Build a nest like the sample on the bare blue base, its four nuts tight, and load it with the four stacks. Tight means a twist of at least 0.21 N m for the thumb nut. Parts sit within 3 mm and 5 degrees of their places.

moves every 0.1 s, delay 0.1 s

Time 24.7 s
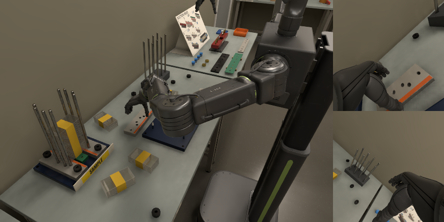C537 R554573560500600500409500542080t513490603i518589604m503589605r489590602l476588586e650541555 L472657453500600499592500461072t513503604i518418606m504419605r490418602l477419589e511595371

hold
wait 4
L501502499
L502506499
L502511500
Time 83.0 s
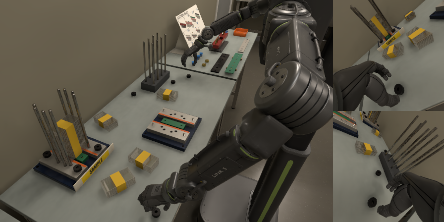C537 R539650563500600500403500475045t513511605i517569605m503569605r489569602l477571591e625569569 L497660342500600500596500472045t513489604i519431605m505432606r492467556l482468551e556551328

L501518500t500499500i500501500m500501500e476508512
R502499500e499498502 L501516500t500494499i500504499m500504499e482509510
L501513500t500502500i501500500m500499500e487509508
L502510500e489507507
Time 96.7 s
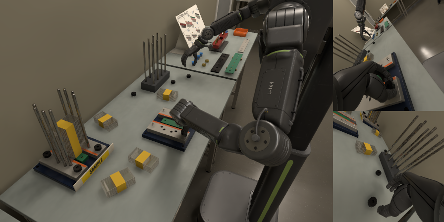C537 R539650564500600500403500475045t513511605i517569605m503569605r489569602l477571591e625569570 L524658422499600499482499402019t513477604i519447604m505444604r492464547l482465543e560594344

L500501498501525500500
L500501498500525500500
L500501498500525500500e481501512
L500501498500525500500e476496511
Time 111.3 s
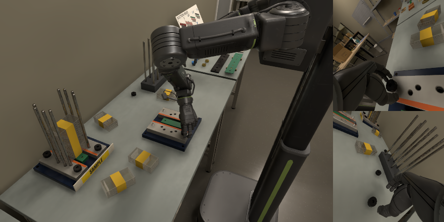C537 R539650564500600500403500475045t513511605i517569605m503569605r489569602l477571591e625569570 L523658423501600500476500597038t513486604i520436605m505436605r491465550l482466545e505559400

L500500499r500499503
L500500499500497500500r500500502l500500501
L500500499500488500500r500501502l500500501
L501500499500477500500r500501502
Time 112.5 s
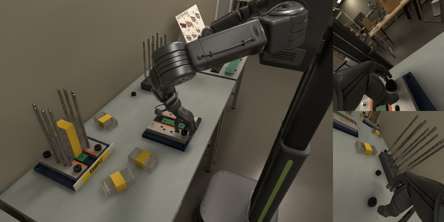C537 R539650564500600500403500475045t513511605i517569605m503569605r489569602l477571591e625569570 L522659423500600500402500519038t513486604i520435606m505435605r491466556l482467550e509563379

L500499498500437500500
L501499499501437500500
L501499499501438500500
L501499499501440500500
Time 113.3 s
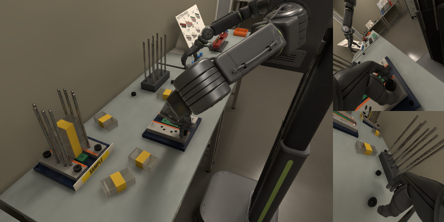C537 R539650563500600500403500475045t513511605i517569605m503569605r489569602l477571591e625569570 L522658422500600499461499408038t513486604i520435606m505435605r491466556l482467550e523561353

L502500500501476500500e502495497
L503498501501481500500e505500494
L503499501501486499500
L502499501501488500500
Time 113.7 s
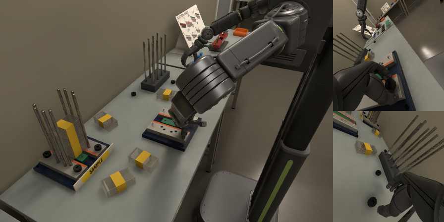C537 R539650564500600500403500475045t513511605i517569605m503569605r489569602l477571591e625569570 L522659422499600499490499401038t513486604i520435606m505435605r491466556l482467550e524559351

L502500502501488500500
L501499501501488500500
L501499501500488500500
L500499499500489501500
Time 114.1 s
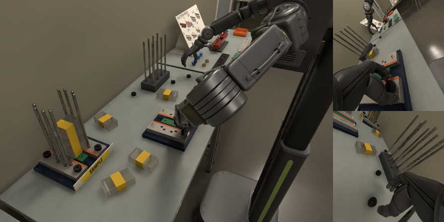C537 R539650564500600500403500475045t513511605i517569605m503569605r489569602l477571591e625569570 L523658423500600500504500400038t513486604i520435606m505435605r491466556l482467550e530564346

L500500499500489501500e541533484
L500500498500489501500e543533487
L500500497500488501500e545533490
L500500498500484501500e556541494
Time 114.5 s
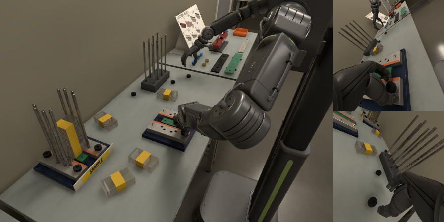C537 R539650564500600500403500475045t513511605i517569605m503569605r489569602l477571591e625569570 L523658423500600500517500401038t513486604i520435606m505435605r491466556l482467550e543575340

L500500499500478501500e576556503
L500500498500471501500e594566518
L500500496499467501500e601566535
L501500495499466500500e597559551
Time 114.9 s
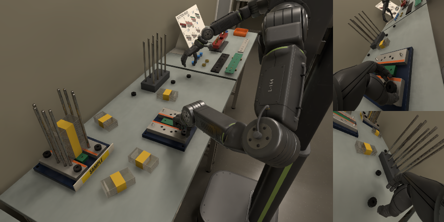C537 R539650563500600500403500475045t513511605i517569605m503569605r489569602l477571591e625569570 L523658424500600501539501408038t513486604i520435606m505435605r491466556l482467550e566592340

L501500497499467500500e586549564
L501500499499475500500e562533556
Le534518536
hold
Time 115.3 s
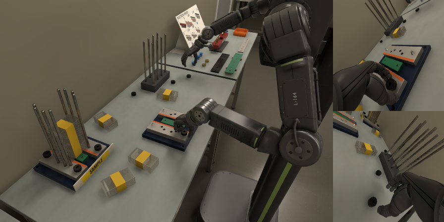C537 R539650564500600500403500475045t513511605i517569605m503569605r489569602l477571591e625569570 L523658422500600500570500429038t513486604i520435606m505435605r491466556l482467550e595609358

L500500501500499501500
hold
hold
hold
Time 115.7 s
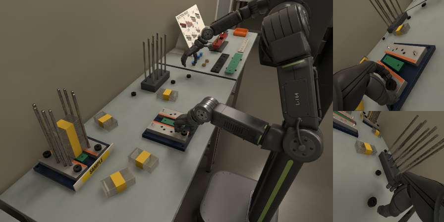C537 R539650564500600500403500475045t513511605i517569605m503569605r489569602l477571591e625569570 L523659422500600499573499432038t513486604i520435606m505435605r491466556l482467550e599610362

hold
hold
hold
L500500499
hold
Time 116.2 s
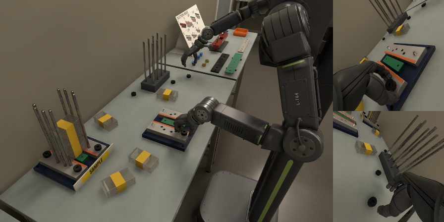C537 R539650564500600500403500475045t513511605i517569605m503569605r489569602l477571591e625569570 L523659422500600499573500432038t513486604i520435606m505435605r491466556l482467550e599610362

hold
Lt500496500i500506500m500504500
Lt500495500m500505500
Lt500495500i500507500m500505500
Lt500496500i500507500m500505500
Lt500496500i500507500m500505500
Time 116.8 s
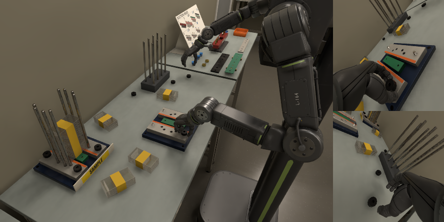C537 R539650564500600500403500475045t513511605i517569605m503569605r489569602l477571591e625569570 L523659422500600499573500432029t513482605i520441606m505440605r491466556l482467550e599610362

Lt500496500i500502499m500505500
Lt500495500m500505500
Lt500496499i499507498m500502499
Lt500490497i499511498m500504498r500500498l500500498
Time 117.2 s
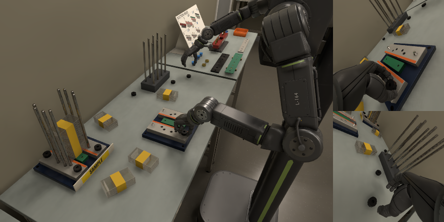C537 R539650564500600500403500475045t513511605i517569605m503569605r489569602l477571591e625569570 L523659423500600499573500432023t513479605i520443606m505444606r491466556l482467550e599610362

Lt501488497i498511498m500506497l501500498
Lt501487496i498511497m500507497r500500497
Lt501485496i498511497m500507497l501500498
Lt502483495i498512496m500508497r500500498
Lr500500498l500500498
Lr500500498l500500498
Lr500500498
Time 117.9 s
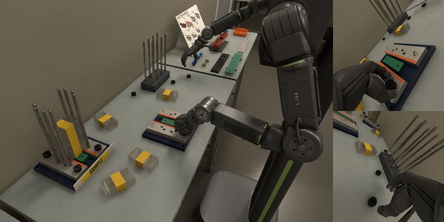C537 R539650564500600500403500475045t513511605i517569605m503569605r489569602l477571591e625569570 L523659423500600499573500432020t513478604i521445606m506444605r492466551l482467546e599610362

L500499499500503500500
L500499498500512500500r500499498l500499498e490499494
L500500498500525500500e481497489
L500500499500541500500t501485496i498511497m499506498r500499498e461490476
L501500499500553500500t501483495i498512496m499507497l500499499e440482466
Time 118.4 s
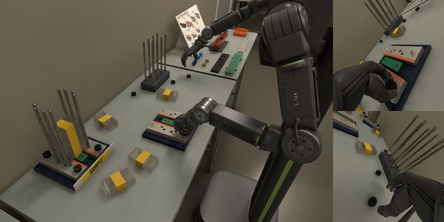C537 R539650564500600500403500475045t513511605i517569605m503569605r489569602l477571591e625569570 L523659423500600499564500423020t513478604i520445606m505445605r492466549l482466544e596610360

L500499499500560500500r500499499e424474464
L500499498501562499500i498511497e422475476
L500499498501562499500r500499499e428480492
L500499499501562499500e428479502
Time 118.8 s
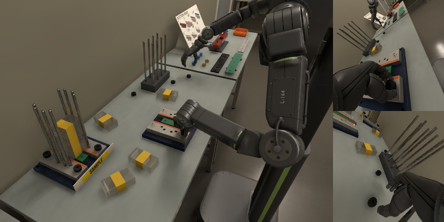C537 R539650563500600500403500475045t513511605i517569605m503569605r489569602l477571591e625569570 L522659423499600499504499400020t513478604i520446606m504445604r492465548l482465543e574603350

L500499499501562500500e426476509
L500499498500563500500e426474515
L500499498500562500500e432476523
L500499499500562499500t500482494m501505498e435473530
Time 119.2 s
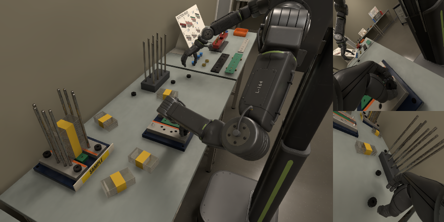C537 R539650563500600500403500475045t513511605i517569605m503569605r489569602l477571591e625569570 L522659423499600500435499424020t514479604i520446606m504446604r492464547l482465543e549596351

L501499500500562499500e434465537
L501499500500563499500e434458543
L500499499500563500500e439455549
L500498498499563500500t497482495m500503499e448457554
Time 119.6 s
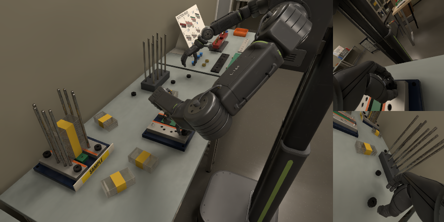C537 R539650563500600500403500475045t513511605i517569605m503569605r489569602l477571591e625569570 L522659423500600501401500488020t515479604i520446606m505447604r492464547l482465543e527585362

L500498498499562501500e458460557
L500498499499562500500e466464559
L500499500499563500500e472463563
L500499500499560500500e479464563
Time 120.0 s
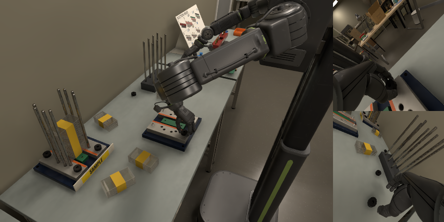C537 R539650564500600500403500475045t513511605i517569605m503569605r489569602l477571591e625569570 L522659423500600502418499558020t514479604i520446606m505446604r492464547l482465543e511571380

L500498500499551500500e486469555
L500499499499538500500e493477543
L501499499499522500500e497487527
Lm500506498
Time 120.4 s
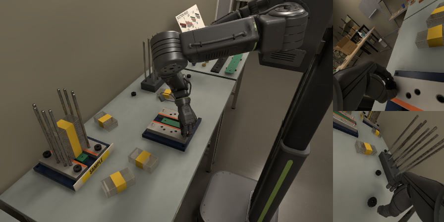C537 R539650564500600500403500475045t513511605i517569605m503569605r489569602l477571591e625569570 L522659423501600501467499594020t513478604i520445606m505445605r492464547l482465543e506561398

hold
hold
hold
Lt500489497i499508498m500504499
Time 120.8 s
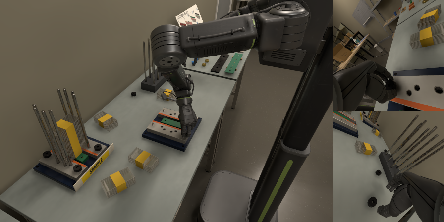C537 R539650564500600500403500475045t513511605i517569605m503569605r489569602l477571591e625569570 L522659423501600500475500597020t513478604i520446606m505445605r492464547l482465543e505559401

Lt500497500i500502500m500501500
Lt500501500i500499500m500499500
Lt500501500i499499500m500498500
Lt499502500i499498500m500498500
Lt499502500i500498500m500497500
Lt500506500i500491499m500493500r500500501l500500501
Lt500506500i500491499r500503503l500500503
Lt500504500i500494499r500501505l500501503
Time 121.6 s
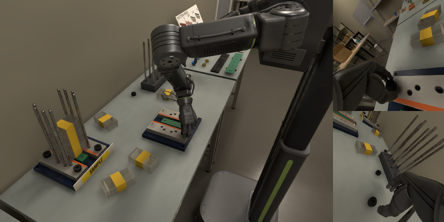C537 R539650564500600500403500475045t513511605i517569605m503569605r489569602l477571591e625569570 L523659423501600500475500597029t512482605i520441606m505440605r492464547l482465543e505559401

Lm500498500r500501503l501502505
Lr500500502l501502503
Lr500500502
Ll500500502
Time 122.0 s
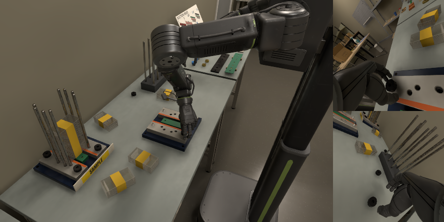C537 R539650564500600500403500475045t513511605i517569605m503569605r489569602l477571591e625569570 L523659423501600500475500597038t512486605i520435605m505436605r492466552l482467548e505559402

Lr500500502
L500500499500497500500r500500502
L500500499500488500500
L500500499500475500500r500500501
L501500499501460501500r500500501
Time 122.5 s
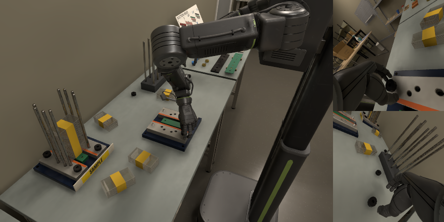C537 R539650564500600500403500475045t513511605i517569605m503569605r489569602l477571591e625569570 L522659423501600500468500595039t512486605i520435605m505436605r492466555l482467550e505559401

L501499499501448501500
L500499499501441500500
L500500499500438500500
L500500499500438500500
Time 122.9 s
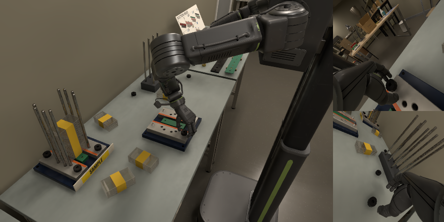C537 R539650564500600500403500475045t513511605i517569605m503569605r489569602l477571591e625569570 L522659424500600501420499559039t512486605i520435605m505436605r492466555l482467550e506561391

L500500499500438500500e515508450
L500499498501438500500e518505449
L500499498501437500500
L500499498501437500500
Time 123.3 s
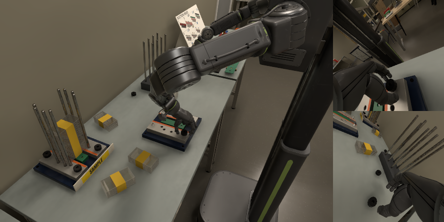C537 R539650564500600500403500475045t513511605i517569605m503569605r489569602l477571591e625569570 L522659423499600500401499490039t512486605i520435605m505436605r492466555l482467550e511563375

L501499498501438500500
L501499499501438500500
L501499499501441500500
L501500499501450500500
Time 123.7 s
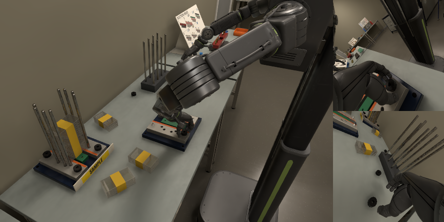C537 R539650564500600500403500475045t513511605i517569605m503569605r489569602l477571591e625569570 L522659423499600499434499425039t512486605i520435605m505436605r492466555l482467550e518562359

L501499499501460501500e514498480
L501500500501467501500e510498487
L502499500501471501500e507498491
L502498501501477500500e506499493
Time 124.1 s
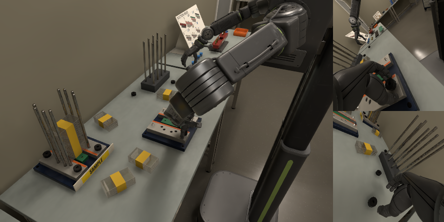C537 R539650564500600500403500475045t513511605i517569605m503569605r489569602l477571591e625569570 L522659422499600499477498403039t512486605i520435605m505436605r492466555l482467550e524561352

L503499501501483499500e509505492
L503499501501487499500e512509489
L503500501501488500500e517514487
L502500501501488500500e523519484
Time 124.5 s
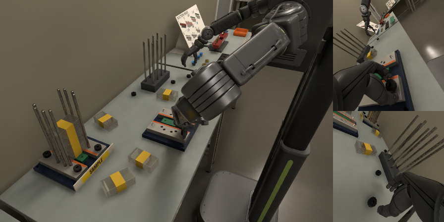C537 R539650564500600500403500475045t513511605i517569605m503569605r489569602l477571591e625569570 L522659423500600499498499400039t512486605i520435605m505436605r492466555l482467550e527561349

L501499501501488501500e529524482
L500499499500489501500e534527482
L500499500500489501500e538530484
L500499498500489501500e541532486
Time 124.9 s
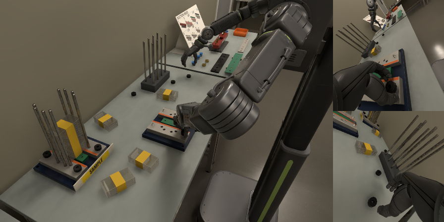C537 R539650564500600500403500475045t513511605i517569605m503569605r489569602l477571591e625569570 L523659423500600500511500401039t512486605i520435605m505436605r492466555l482467550e536569343

L500499498500488501500e543533489
L500500498500486501500e550537493
L500499499500480501500e569551501
L500500498500473500500e589563513
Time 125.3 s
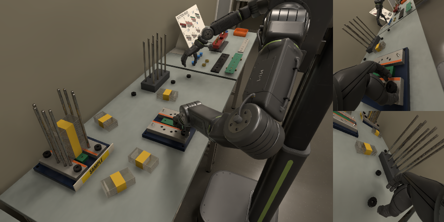C537 R539650564500600500403500475045t513511605i517569605m503569605r489569602l477571591e625569570 L523658424500600500525500403039t512486605i520435605m505436605r492466555l482467550e550580339

L500501496499468500500e600567529
L500501495499466501500e598561547
L501501497499467501500e590552561
L501500498499472501500e570538560
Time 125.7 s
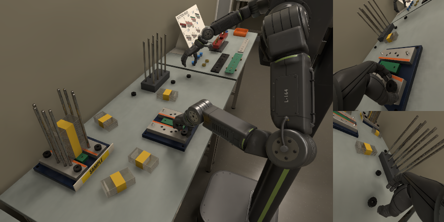C537 R539650563500600500403500475045t513511605i517569605m503569605r489569602l477571591e625569570 L522658423500600500558500419038t512486605i520435605m505435605r492466555l482467550e580601346

L501500500499482500500e542522542
Le518510521
hold
hold
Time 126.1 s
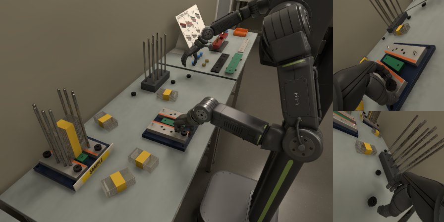C537 R539650564500600500403500475045t513511605i517569605m503569605r489569602l477571591e625569570 L523659422500600499573499432038t512486605i520435605m505435605r492466555l482467550e598610361

hold
hold
hold
hold
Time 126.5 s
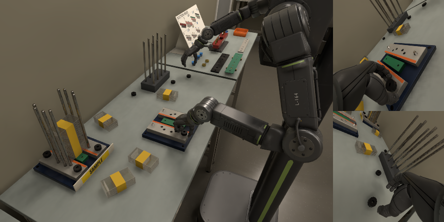C537 R539650564500600500403500475045t513511605i517569605m503569605r489569602l477571591e625569570 L523659422500600499573499432038t512486605i520435605m505435605r492466555l482467550e598610362

Lt500497500i500502500m500502500
Lt500495500i500505500m500505500
Lt500495500
Lt500495500i500505500m500505500
Lt500495500i500505500m500505500
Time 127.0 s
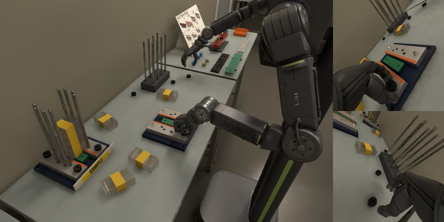C537 R539650564500600500403500475045t513511605i517569605m503569605r489569602l477571591e625569570 L523659423500600499573499432031t513482605i520439605m505439605r492466555l482467550e598611362

Lt500496500i500505500m500505500
Lt500500499i500505500m500505500
Lt500501500i500506500m500499500
Lt500495499i499502499m500502499
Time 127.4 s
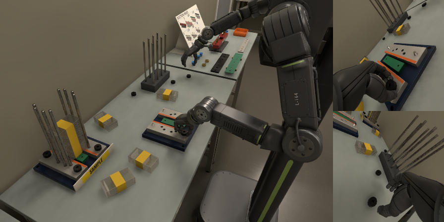C537 R539650564500600500403500475045t513511605i517569605m503569605r489569602l477571591e625569570 L523659423500600499573499432024t512481604i521445606m505444606r492466555l482467550e598611362

Lt501487497i499504498m500505498r500500498l500500498
Lt501484496i499505498m500506498
Lr500500497l501500498
Lt501487497l501500498
Lr500500498
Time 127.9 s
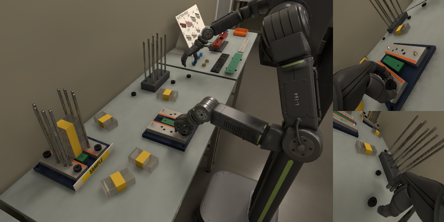C537 R539650564500600500403500475045t513511605i517569605m503569605r489569602l477571591e625569570 L523659423500600499573499432021t512478604i521445605m505444605r492466553l483467548e598610362

Lm500506498r500500498l500500498
hold
L500500499500501500500t502486496i498506498r500500498l500500498
L501500499500510500500i498507498r500500498e494499496
L501500499500521500500t502485496m499507497r500500498l500500498e487498492
L500500499500537500500r500499498l500499498e468493480
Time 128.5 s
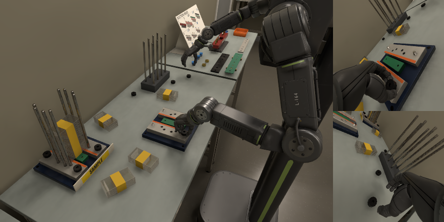C537 R539650564500600500403500475045t513511605i517569605m503569605r489569602l477571591e625569570 L523659423500600499571499430021t513478604i520445605m506444605r492467550l482467545e598610362

L500500499500549500500
L500500499501558500500t500485496e427475462
L501500499501561500500t500483495i499508498r499499499l500499499e422473471
L501499498501562499500t500482495m500507498e427479487
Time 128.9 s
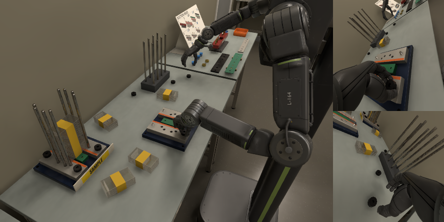C537 R539650563500600500403500475045t513511605i517569605m503569605r489569602l477571591e625569570 L522659423499600499527499404021t513478604i519445605m504445604r492466548l482466543e583606353

L501499499501562499500e429481500
L500499500500562499500r500499499e426478507
L500499500500562500500e426474514
L500499499500562500500e430475522
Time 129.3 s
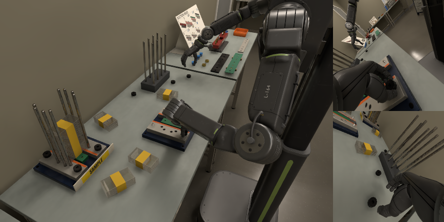C537 R539650563500600500403500475045t513511605i517569605m503569605r489569602l477571591e625569570 L522659423499600500455499411020t513479605i520446605m504446604r491465547l482465542e557599350

L500499499500563499500e436475529
L501499500500563499500t498481494m501505498e434469535
L501499500500563499500e434460541
L501499500500562500500e437455548
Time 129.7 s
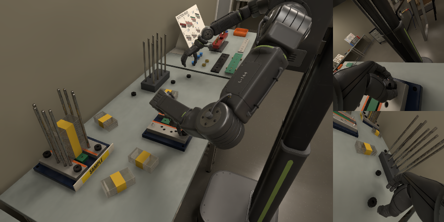C537 R539650563500600500403500475045t513511605i517569605m503569605r489569602l477571591e625569570 L522659423499600501406499465020t514479605i520445605m505446604r492464547l482465542e534590358

L501499499499562500500e445456553
L500499499499562500500e455460557
L500499499499562500500e464464558
L500499500499563500500e471464561
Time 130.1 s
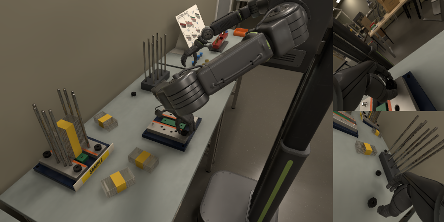C537 R539650563500600500403500475045t513511605i517569605m503569605r489569602l477571591e625569570 L522659423500600502407499537020t514478604i520445605m505446605r492464547l482465542e515575374

L501499499499562501500e477463564
L500499499499554501500t497483495e484468557
L500499499499542501500e491474548
L501499499499526500500e496484531
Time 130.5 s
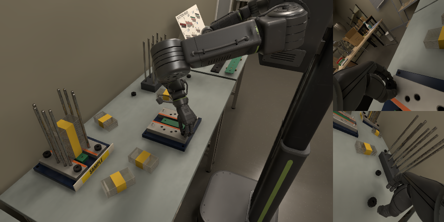C537 R539650564500600500403500475045t513511605i517569605m503569605r489569602l477571591e625569570 L522659423501600502454499589020t513477604i520444605m505445605r492464547l482465542e506563394

hold
Lm500508497
L501499498
hold
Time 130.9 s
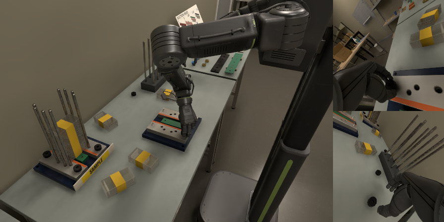C537 R539650564500600500403500475045t513511605i517569605m503569605r489569602l477571591e625569570 L522659423501600501475500597020t512477604i520444605m505444605r492464547l482465542e505559401

Lt499486496i499507498m500506498
Lt500495499i500502499m500502499
Lt501500500i500499500m500499500
Lt500501500i500498500m500499500
Lt500501500i500498500m500498500
Lt500502500i500497500m500497500
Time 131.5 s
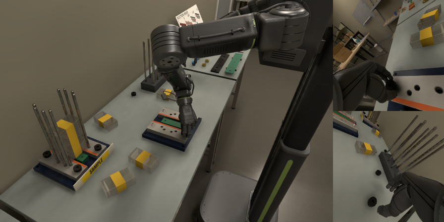C537 R539650564500600500403500475045t513511605i517569605m503569605r489569602l477571591e625569570 L522659423501600500475500597024t512480605i520443605m506443605r492464547l482465542e505559401

Lt500504500i500495500m500495500r500500501l500500501
Lt500507499i500493500m500493500l501502502
Lt500505500r500501504l500501503
Lr500503505l500501505
